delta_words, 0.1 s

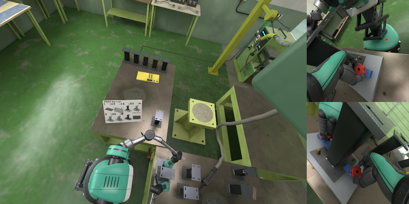R 289 1408 -24, 0 100 1, 98 -1 18, 18, tips 14 24 124, 15 68 125, 7 44 63, -10 42 56, -22 42 51. L 320 1408 147, 0 100 -1, 79 0 61, 18, tips 16 -23 124, 15 -68 125, 7 -44 63, -10 -42 56, -22 -41 51. Base. Camera 1475, 12 84 53, 99 -14 0

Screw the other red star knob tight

R right 0 cw 5 close 15t502512497i502488497m500501499r500501500l500500500 L away 1 tipaway 1 cw 5 close 15t499487497i502512497m500500500r500500500l500500500 B500500500
